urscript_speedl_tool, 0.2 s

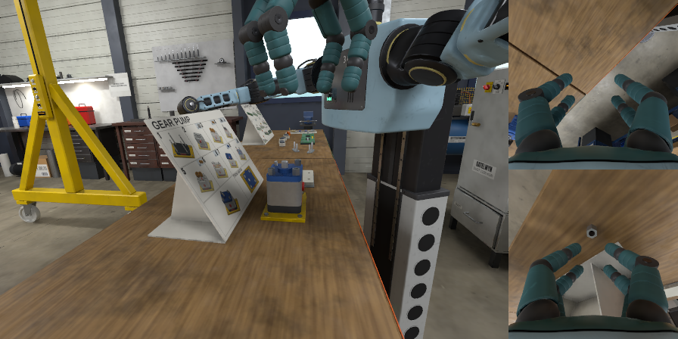R -213 229 895, 15 97 -19, 81 0 59, 31, tips 19 -24 131, 19 24 131, -19 24 131, -19 -23 131. L 55 -17 259, 0 100 0, 88 0 47, 57, tips 18 37 131, 19 -36 131, -19 -37 131, -19 37 131. Base. Camera 294, -1 27 96, 100 5 0

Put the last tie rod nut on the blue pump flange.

speedl(in_tool([0.016, 0.000, 0.035, -0.02, 0.00, -0.04]), a=5) # right
rq_move(183) # right
set_thumb([0.000, 0.000, 0.000]) # right
set_index([0.000, 0.000, 0.000]) # right
set_middle([0.000, 0.000, 0.000]) # right
set_ring([0.000, 0.000, 0.000]) # right
speedl(in_tool([0.000, 0.000, 0.000, 0.00, 0.00, 0.00]), a=5) # left
rq_move(122) # left
set_thumb([0.000, 0.000, 0.000]) # left
set_index([0.000, 0.000, 0.000]) # left
set_middle([0.000, 0.000, 0.000]) # left
set_ring([0.000, 0.000, 0.000]) # left
set_base([0.000, 0.000, 0.00])
